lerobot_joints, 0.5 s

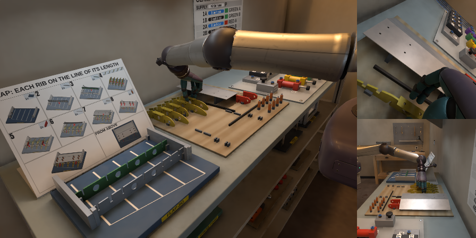R joints -17 87 -68 42 34 66 79, 731 -140 49, 1 0 -100, 1 -100 0, 28, tips 15 25 124, 24 68 125, 7 69 125, -10 40 66, -21 39 60. Torso joints 758. Base. Camera 76 590 444, 63 -62 -46, -72 -69 -7
{"j1.pos": -17.0, "j2.pos": 87.2, "j3.pos": -68.1, "j4.pos": 41.7, "j5.pos": 34.2, "j6.pos": 66.3, "j7.pos": 79.4, "grip.pos": 29, "thumb_x.pos": 14.8, "thumb_y.pos": 25.1, "thumb_z.pos": 124.3, "index_x.pos": 23.6, "index_y.pos": 68.0, "index_z.pos": 125.3, "middle_x.pos": 6.5, "middle_y.pos": 68.5, "middle_z.pos": 124.9, "ring_x.pos": -9.7, "ring_y.pos": 40.0, "ring_z.pos": 65.9, "little_x.pos": -21.0, "little_y.pos": 38.9, "little_z.pos": 59.6, "t1.pos": 758.5, "forward.pos": 0.0, "left.pos": 0.0, "turn_left.pos": 0.0}

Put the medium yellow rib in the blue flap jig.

{"j1.pos": -17.0, "j2.pos": 87.2, "j3.pos": -67.9, "j4.pos": 41.8, "j5.pos": 34.0, "j6.pos": 66.0, "j7.pos": 79.5, "grip.pos": 20, "thumb_x.pos": 14.8, "thumb_y.pos": 30.1, "thumb_z.pos": 124.3, "index_x.pos": 23.6, "index_y.pos": 63.0, "index_z.pos": 125.3, "middle_x.pos": 6.5, "middle_y.pos": 64.5, "middle_z.pos": 124.9, "ring_x.pos": -9.8, "ring_y.pos": 40.1, "ring_z.pos": 65.6, "little_x.pos": -20.7, "little_y.pos": 38.8, "little_z.pos": 59.6, "t1.pos": 758.5, "forward.pos": 0.0, "left.pos": 0.1, "turn_left.pos": 0.0}
